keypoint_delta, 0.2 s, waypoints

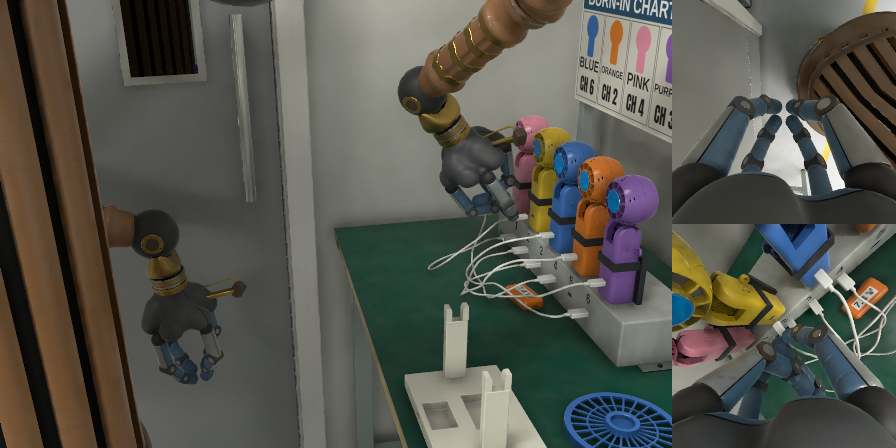R 298 471 1181, 58 81 8, -81 58 -10, 0, tips 0 34 114, 8 1 176, -1 -8 139, -9 1 177. L -275 716 1074, 13 99 9, 82 -6 -57, 16, tips 0 18 179, 18 0 178, 0 -18 179, -17 0 178. Base. Camera 1386, -1 38 93, 100 4 0

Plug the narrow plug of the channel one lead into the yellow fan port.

R502499501t500499505i489500493m501494491r512500492 L500500500496500503504500498t500500500i500500500m500500500r500500500 B500500500
